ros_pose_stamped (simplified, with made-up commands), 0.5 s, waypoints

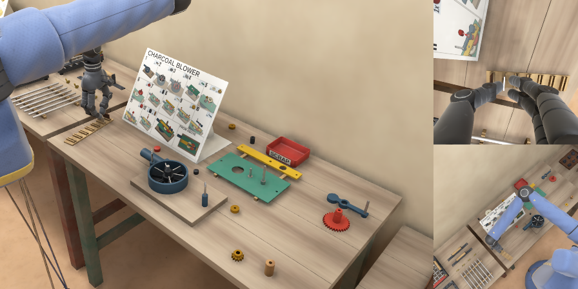R 543 278 59, 0 0 -100, -94 -33 0, 9, tips 0 -16 176, 15 15 178, -15 15 178. Base. Camera -60 -1086 889, 55 62 -56, 76 -65 4
pose: {position: {x: 0.5430, y: 0.2783, z: 0.0591}, orientation: {x: 0.815, y: -0.579, z: 0.002, w: 0.001}}
gripper: {position: 0.0086}
thumb: {thumb_x: 0.0000, thumb_y: -0.0162, thumb_z: 0.1763}
index: {index_x: 0.0152, index_y: 0.0149, index_z: 0.1784}
middle: {middle_x: -0.0152, middle_y: 0.0150, middle_z: 0.1781}
base: {forward: 0.0000, left: 0.0000, turn_left: 0.000}

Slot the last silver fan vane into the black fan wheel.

pose: {position: {x: 0.5448, y: 0.2770, z: 0.0408}, orientation: {x: 0.815, y: -0.579, z: 0.002, w: 0.001}}
gripper: {position: 0.0082}
index: {index_x: 0.0152, index_y: 0.0150, index_z: 0.1783}
middle: {middle_x: -0.0152, middle_y: 0.0149, middle_z: 0.1784}
